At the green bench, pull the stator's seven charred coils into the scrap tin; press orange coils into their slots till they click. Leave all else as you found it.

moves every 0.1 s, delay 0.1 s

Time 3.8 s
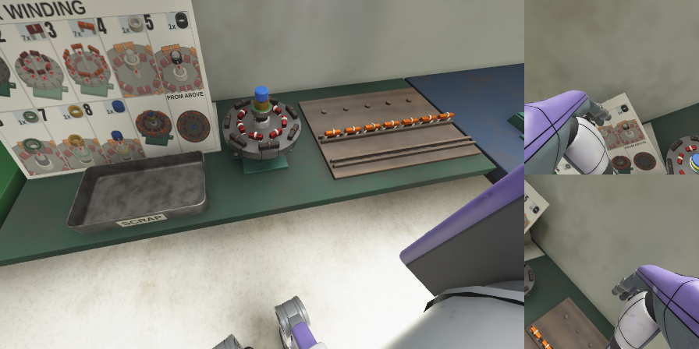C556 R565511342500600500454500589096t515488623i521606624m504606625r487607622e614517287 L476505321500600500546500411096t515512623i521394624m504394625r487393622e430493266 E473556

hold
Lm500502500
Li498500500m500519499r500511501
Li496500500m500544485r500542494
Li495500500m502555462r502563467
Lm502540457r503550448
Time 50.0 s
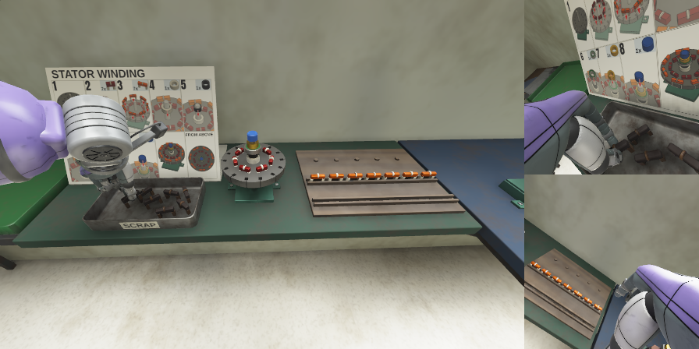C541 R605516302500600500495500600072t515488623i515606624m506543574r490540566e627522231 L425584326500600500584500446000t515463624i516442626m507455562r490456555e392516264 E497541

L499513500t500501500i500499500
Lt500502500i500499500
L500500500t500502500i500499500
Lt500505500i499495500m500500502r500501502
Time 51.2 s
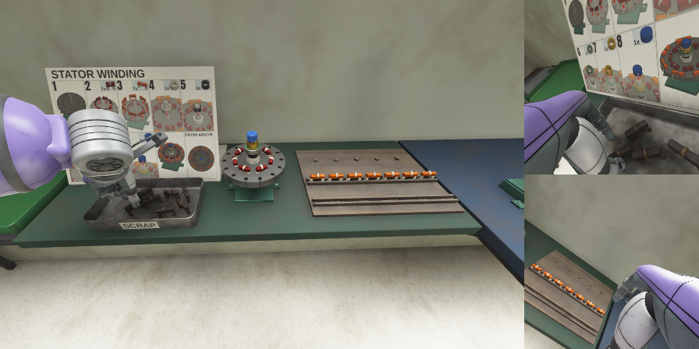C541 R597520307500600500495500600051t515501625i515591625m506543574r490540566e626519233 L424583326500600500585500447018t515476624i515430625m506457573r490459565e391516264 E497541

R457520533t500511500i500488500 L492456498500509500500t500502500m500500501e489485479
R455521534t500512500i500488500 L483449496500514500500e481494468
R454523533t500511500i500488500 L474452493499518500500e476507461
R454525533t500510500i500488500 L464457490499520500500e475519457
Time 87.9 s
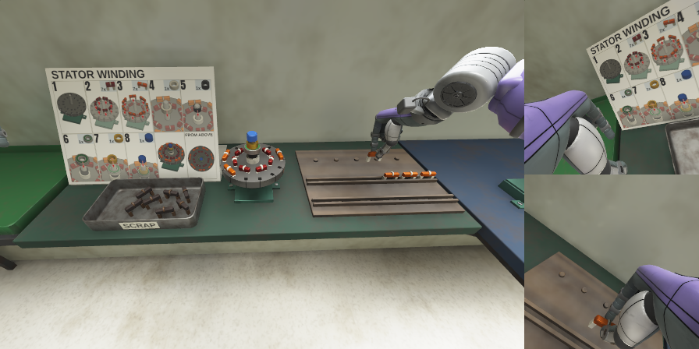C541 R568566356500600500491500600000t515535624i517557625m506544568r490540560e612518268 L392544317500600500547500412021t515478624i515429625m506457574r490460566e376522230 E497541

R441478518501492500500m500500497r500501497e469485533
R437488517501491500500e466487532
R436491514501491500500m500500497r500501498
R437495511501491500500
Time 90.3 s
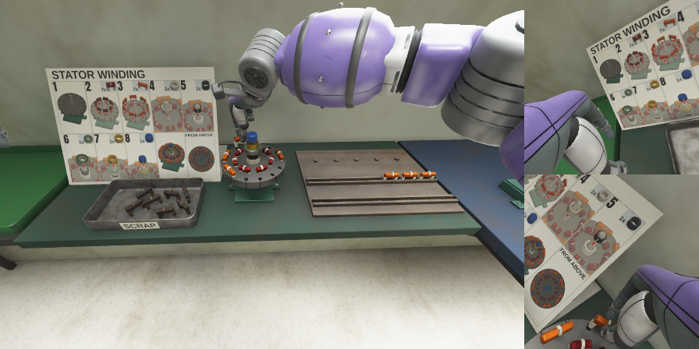C541 R487566364498600505460495592000t515536624i517557626m507545563r490543556e560513298 L392544317500600500547500412021t515478624i515429625m506457574r490460566e376523229 E497541

R500506499
R499506499
R499506500
R500506500
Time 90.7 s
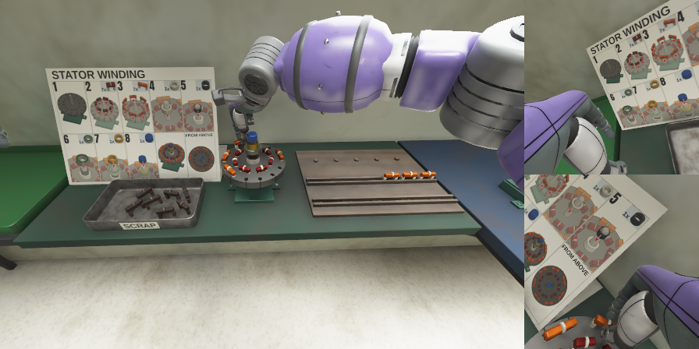C541 R486568364498600505460495592000t515536624i517557626m507545563r490543556e560514299 L392544317500600500547500412021t515478624i515429625m506457574r490460566e376523229 E497541

R500506501
R500506501t504515495i502483493
R500506501
R500506500
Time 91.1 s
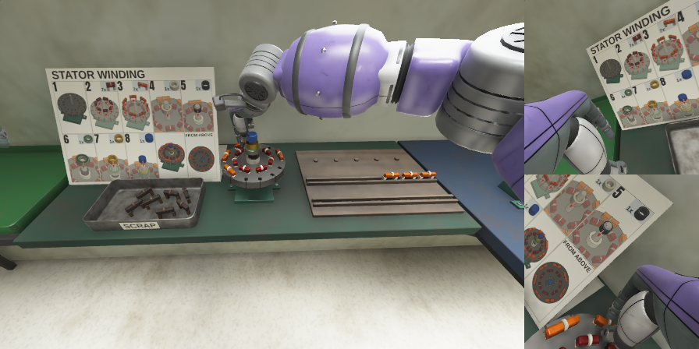C541 R486571365498600505460495591001t515535624i516556625m507545563r490543556e560516299 L392544317500600500547500412021t515478624i515429625m506457574r490460566e376523230 E497541

hold
hold
R499503501t503514496i502486495
R499502501t501506498i501494498
R500502500t500500499i500501500
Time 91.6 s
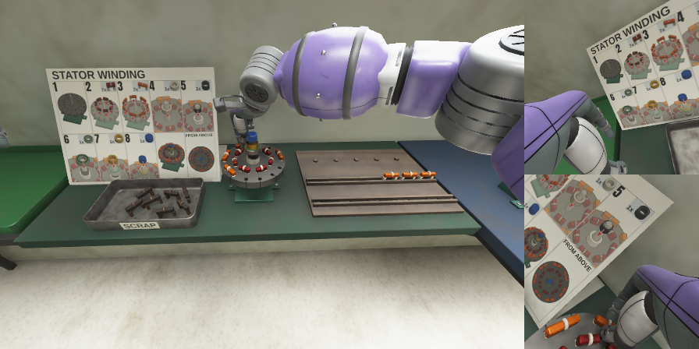C541 R486571365498600505460495592002t515534624i516557625m507545563r490543556e560516299 L392544317500600500547500412021t515478624i515429625m506457574r490460566e376523230 E497541

R500501500t500499500
R500498500t501499500i500502500
R500494500i500501500
R501484500t501498500i500503500
R506474500500501500500t500496500i499504500
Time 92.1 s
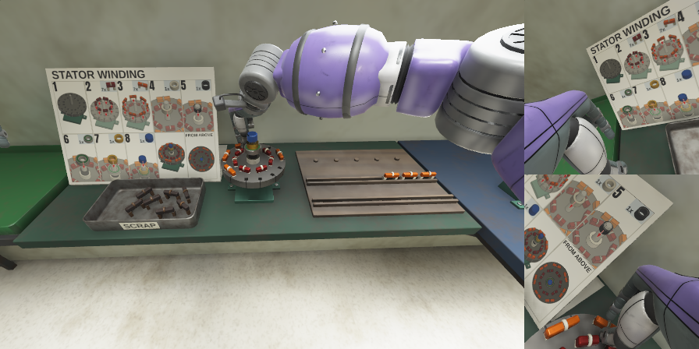C541 R486569364499600505460495591004t515533624i516559626m507545563r490543556e561515299 L392544317500600500547500412021t515478624i515429625m506457574r490460566e376523229 E497541

R520470500500502500500t500497500i499505500m500500502r500499502e515485494
R536474501499503500500t500499500m500499505r500498506e526485491
R550485503499505500500m500497506r500497507e535492489
R559496503499506500500m500499506r500498506e539498488
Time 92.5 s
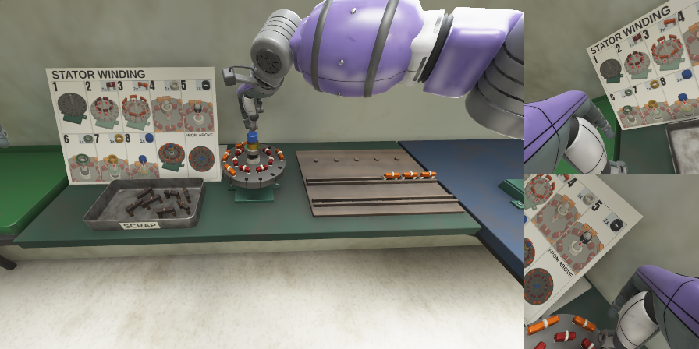C541 R497558365499600505463495593009t515530624i515564626m507544566r490542560e571509295 L392544317500600500547500412021t515478624i515429625m506457574r490460566e376523229 E497541

R560505501499506500500r500499504e542502484
R561508499499507500500m500501504
R562509496498507499500t500499501r500500502
R564508494498507499500
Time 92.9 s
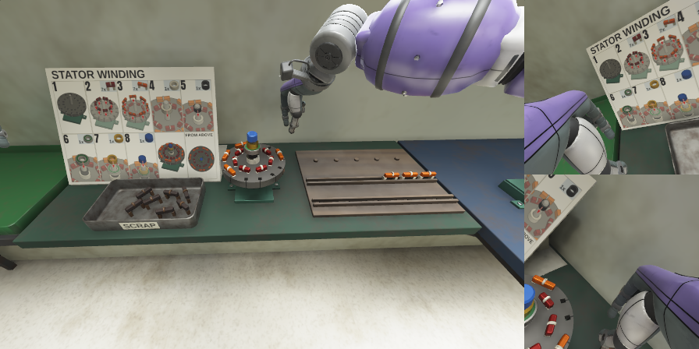C541 R524559365499600504473496596009t515530624i515564626m507543572r490540565e589511288 L392544317500600500547500412021t515478624i515429625m506457574r490460566e376523229 E497541

R564510492499508500500m499500502e537508476
R561512491499508500500e534507474
R561513491499507499500e531507473
R561514490499507499500
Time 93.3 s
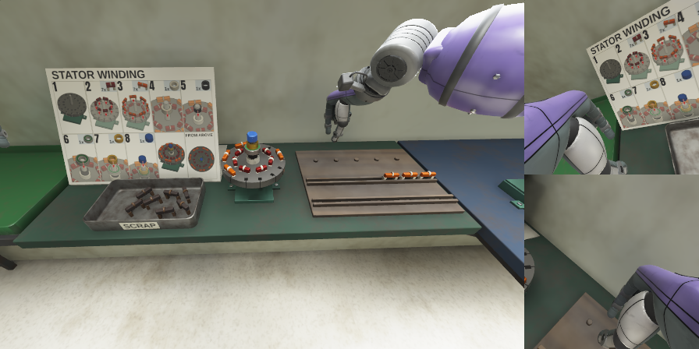C541 R554565361500600502485498599010t515529625i515564626m506543574r490540566e604515277 L392544317500600500547500412021t515478624i515429625m506457574r490460566e376523229 E497541

R561514489499507500500
R561515487498506500500
R557517486499505500500
R548520486499504500500e517510474
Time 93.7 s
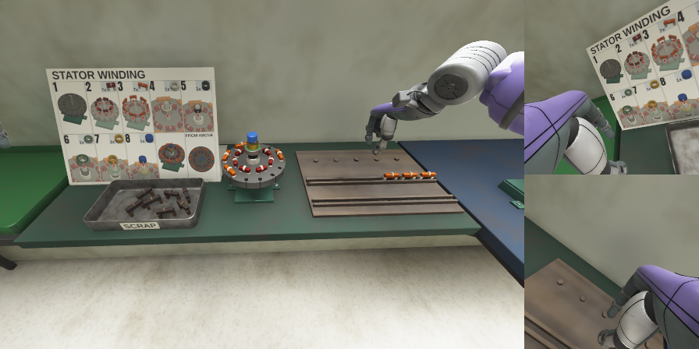C541 R577570357500600501493499600010t515529625i515564626m506543574r490540566e615521264 L392544317500600500547500412021t515478624i515429625m506457574r490460566e376523229 E497541

R531522489e510507483
R516519495
R505512498
hold
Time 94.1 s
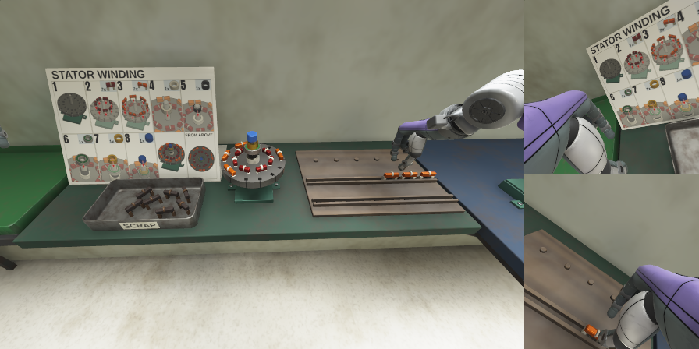C541 R589578353500600500496500600010t515529625i515564626m506543574r490540566e618523259 L392544317500600500547500412021t515478624i515429625m506457574r490460566e376522229 E497541

R500501500
hold
R500501500
R498506500
R497512500
